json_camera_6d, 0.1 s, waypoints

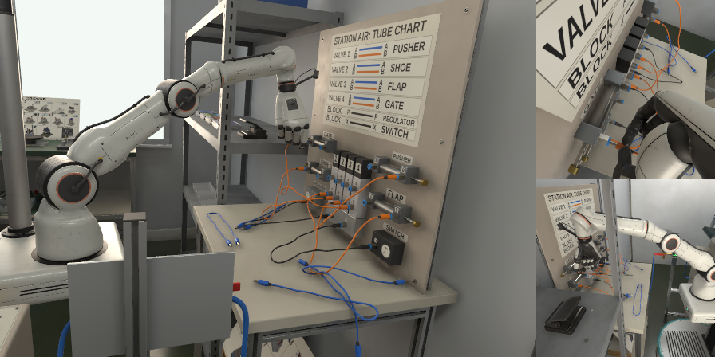R 109 -123 1344, 5 71 70, 18 69 -71, 0, tips 25 53 154, 27 78 157, 10 64 88, -15 61 79, -32 60 72. Base. Camera 1311, 8 -97 -24
{"arm": {"position": [0.109, -0.123, 1.344], "rotation": [0.983, -0.159, 0.089, 0.176, 0.686, -0.706], "gripper": 0.000, "thumb": [0.025, 0.053, 0.154], "index": [0.027, 0.078, 0.157], "middle": [0.010, 0.064, 0.088], "ring": [-0.015, 0.061, 0.079], "little": [-0.032, 0.060, 0.072]}, "base": [0.000, 0.000, 0.000]}

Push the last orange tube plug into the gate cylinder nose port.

{"arm": {"position": [0.109, -0.123, 1.344], "rotation": [0.983, -0.160, 0.092, 0.178, 0.686, -0.706], "gripper": 0.000, "thumb": [0.028, 0.072, 0.144], "index": [0.030, 0.060, 0.147], "middle": [0.010, 0.064, 0.088], "ring": [-0.014, 0.062, 0.078], "little": [-0.031, 0.060, 0.072]}, "base": [0.000, 0.000, 0.000]}
